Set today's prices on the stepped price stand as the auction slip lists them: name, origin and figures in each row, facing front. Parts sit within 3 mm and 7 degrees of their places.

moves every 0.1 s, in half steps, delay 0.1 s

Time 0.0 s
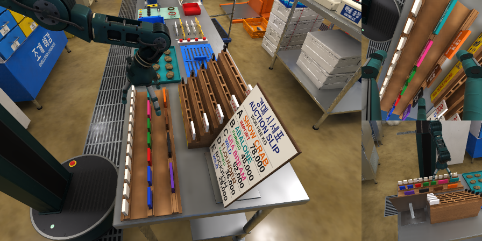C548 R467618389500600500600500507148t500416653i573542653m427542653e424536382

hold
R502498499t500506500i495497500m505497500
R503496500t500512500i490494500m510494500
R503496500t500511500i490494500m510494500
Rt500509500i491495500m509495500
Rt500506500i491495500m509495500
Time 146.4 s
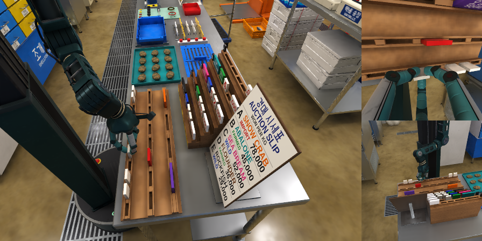C548 R455635345503597475460478411010t500488654i511506654m486508654e410565399

Rt500501499i495497499m503498499
Rt500510496i490494493m513493494
Rt500517492i482489486m522488487
Rt500520489i476486481m527484481
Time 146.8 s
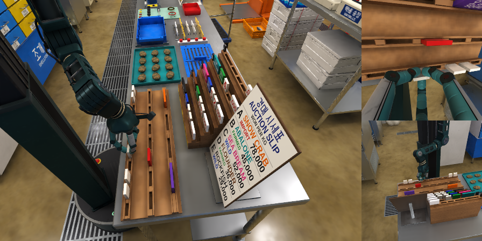C548 R455635345503597475460478411006t500491652i507504653m486508654e410565399

R500490500i478487483
R501480502
R501482502
hold
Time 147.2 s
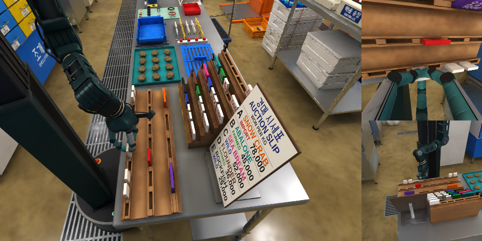C548 R455632345503597474460478411003t500493651i506503651m487508653e409565399

hold
hold
R499482498
R502460499
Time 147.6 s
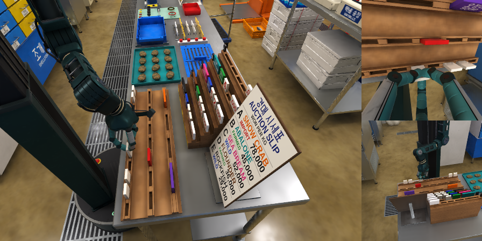C548 R455632346503597475460478411003t500493651i506503651m487508653e409565399

R514432505
R529416516503500500500
R552422524505500504500
R574440530505500504500
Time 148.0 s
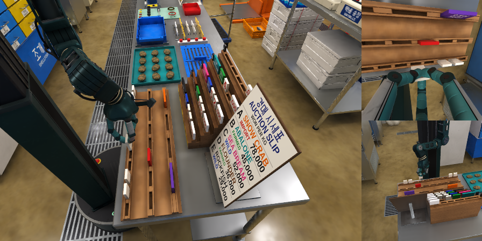C548 R459617348503597476460479411003t500493651i506503651m487508653e411565397

R592456534507500502500
R599466537507500502500
R600470536507500502500
R600470536508500501500
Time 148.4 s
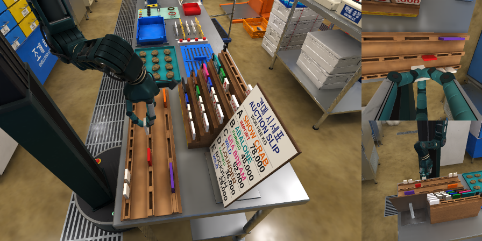C548 R477608355500598479460481410003t500493651i506503651m487508653e422564389

R600470536508500501500
R599468537508500501500
R597468538508500501500
R597468538508500501500
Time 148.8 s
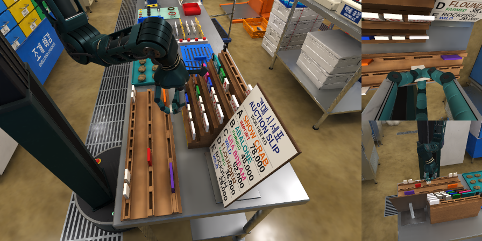C548 R498602363498599485461485409003t500493651i506503651m487508653e438560384

R597468538507498502500
R596468537506498501500
R599468537506500501500
R599470537506500501500
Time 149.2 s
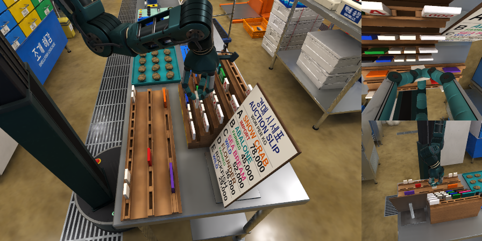C548 R518596371496599489461488409003t500493651i506503651m487508653e456550382

R599480534506500501500
R590496528504500499500
R567508518
R543514508
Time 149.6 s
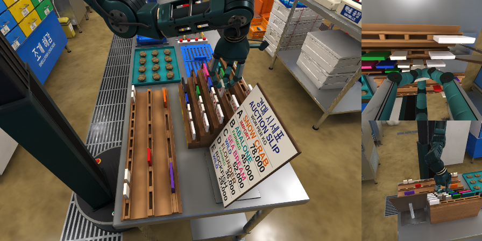C548 R538593377494600492461491408003t500493651i506503651m487508653e472537382

R521510502
hold
hold
hold
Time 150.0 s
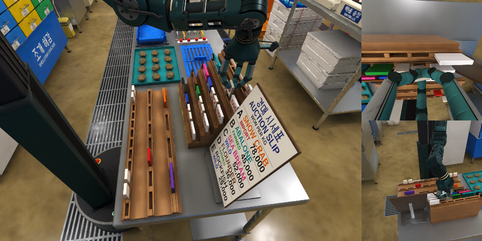C548 R542594378495600492461491408003t500493651i506503651m487508653e474535382

R500512497
R501520494
R502516489
R503508488499500498500
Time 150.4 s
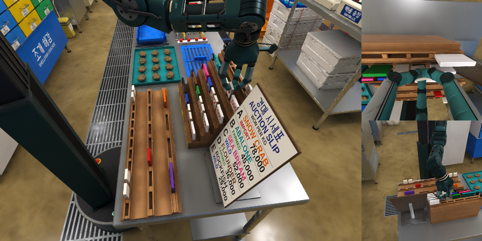C548 R542597377495600492461491408003t500493651i506503651m487508653e474534381

R502506496490500497500
R500510507480500497500
R497516517475500496500
R499518518473500497500
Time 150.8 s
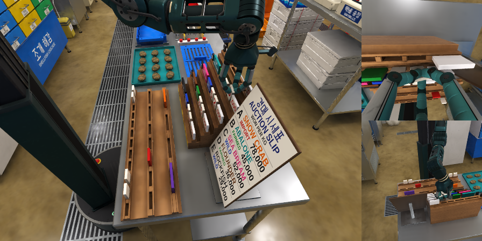C548 R543599377497599484461484409003t500494651i506503651m487508653e473537385

R499512513482500499500
R501504504
hold
hold
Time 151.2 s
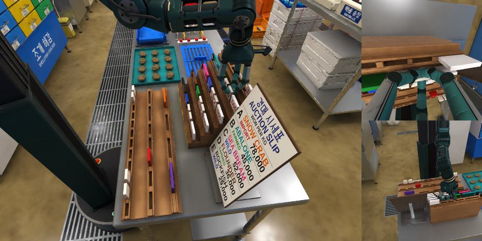C548 R542600379498596473461475412003t500494651i506503651m487508653e472539388

Ri479488484m526485482
Rt500509494i486492489m520488487
Rt500497499i500500497m507496495
Rt500489502i510505501m498501499
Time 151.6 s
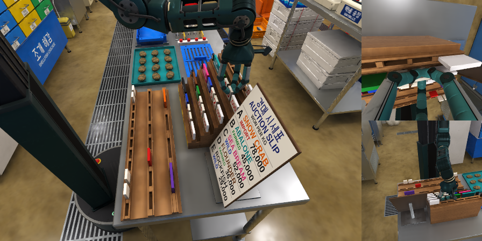C548 R542600379498596473461475412004t500493650i506504651m486508653e472539388

Rt500487502i511506501m497502499
Rt500488503i512507503
Ri509505502m498501500
Ri507504502
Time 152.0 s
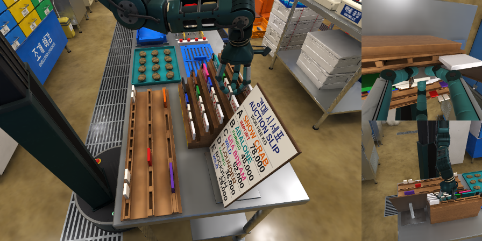C548 R542600379498596473461475412021t500482652i517510652m483510652e471539388

R504498499t500495502i505503501
R503480500t500495501
R500458500i502501500
R492448503t500499500i499500499
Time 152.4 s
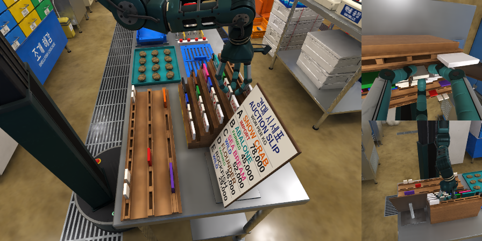C548 R542596378498596474461475411028t500478653i521512653m483510652e471539388

R478456506503500500500t500504499i496498498m503498499
R456488522506500501500t500504499m501499499
R439520535507500500500t500500499i499499500m499501500
R421544545510500500500t500497500i501501501m496502501
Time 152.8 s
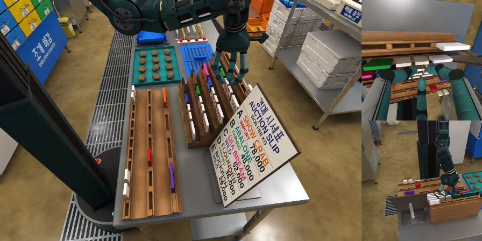C548 R534593383498597477461478411022t500481652i518510652m484509651e464546390

R410552550510500500500
R406554551512502499500m497502501
R406554551514502499500
R406554551514500499500
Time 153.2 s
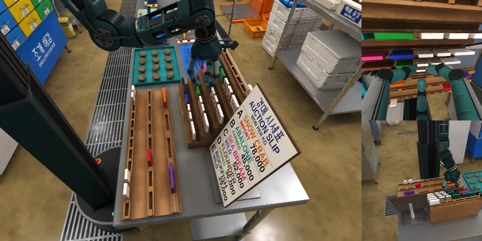C548 R515604394499599485460486409028t500478652i519511653m481511653e444558394

R409556552513500501500
R409556552513500501500
R406558551514500499500
R408558550512500499500
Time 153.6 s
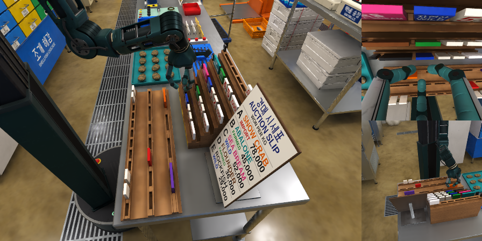C548 R496616405500600495460495408029t500478652i519511653m480511653e423564397

R415556547510500500500
R440552534507500500500
R466546522
R488528511
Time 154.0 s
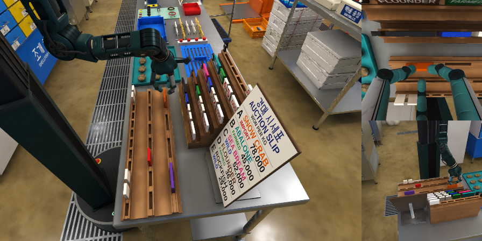C548 R483627412500600500460500408029t500478652i519511653m480511653e410565398

R498512504
hold
hold
R500510497
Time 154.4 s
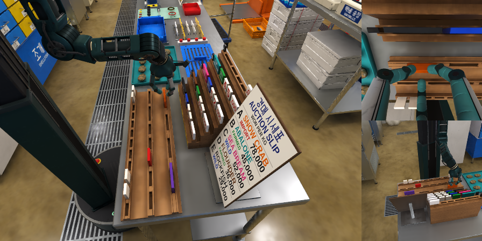C548 R482628413500600500460500408029t500478652i519511653m480511653e409565398

R502524499
R502530499500502500500
R501528502t500502500i497498500m503498500
R500518500t500505500i495497500m505497500
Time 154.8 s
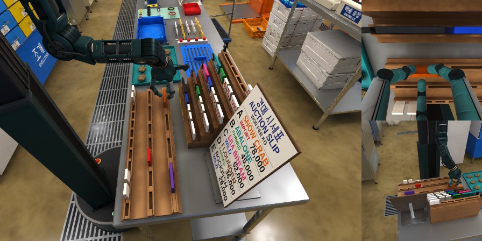C548 R483634413500600500459500409028t500478652i519511653m481511653e410565398

R500510500
Rt500505500i495497500m505497500
Rt500505500i495497500m505497500
Ri495497500m505497500
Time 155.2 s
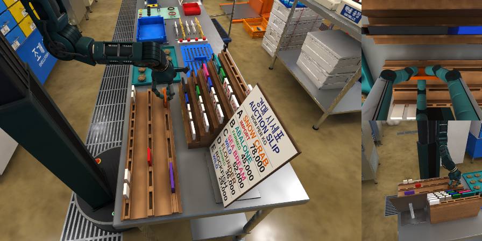C548 R483635413500600500459500409015t500484652i513508653m486508653e411565398

Rt500505500i495497499m501499499
Rt500499500i494497499
Rt500499500i494497499
Ri495497499
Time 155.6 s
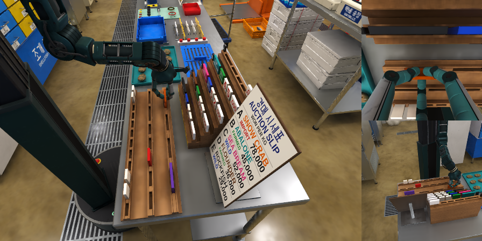C548 R483635413500600500459500409012t500486653i509505653m486508653e411566398

Rt500505498i494497496m507496497
Rt500513494i486492490m516491491
R500498500t500519490i479488483m524486484
R498488501t500516491i478487483m525485483
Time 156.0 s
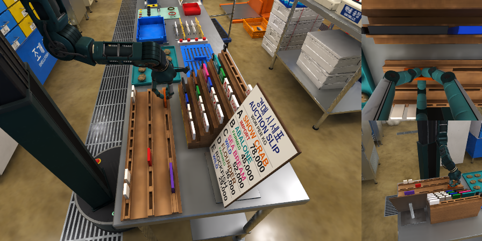C548 R483635413500600500459500409004t500492650i506504651m486508652e410566398

R498478501t500513493
R500482500
Rt500512493i480489485m525486483
hold
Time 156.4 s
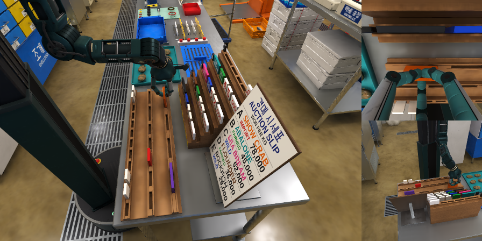C548 R482632413500600500459500409003t500493650i506503651m487508652e410565398

hold
hold
R500480500
R501456502
R510428503503500500500
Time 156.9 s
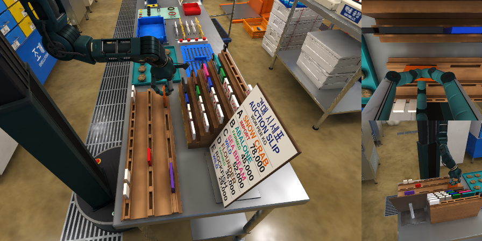C548 R483628413500600500459500409003t500493650i506503651m487508652e409565398

R525410504
R551410505502500503500
R572420507504500505500
R589430510504500505500
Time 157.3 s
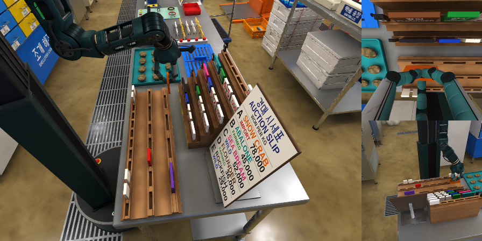C548 R492610414499600502459502409003t500493650i506503651m487508652e421565398

R593436512505500504500
R593440516505498504500
R592442517505498504500
R593442519504500502500
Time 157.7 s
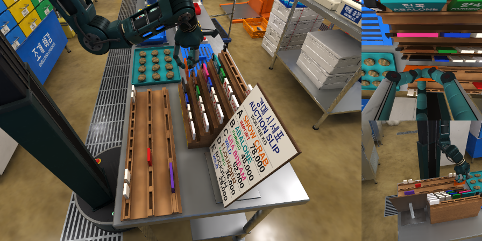C548 R511597417496600505460503408003t500493650i506503651m487508652e443559398

R595442518504500502500
R595444518504500502500
R595448518504500502500
R596466517504500502500
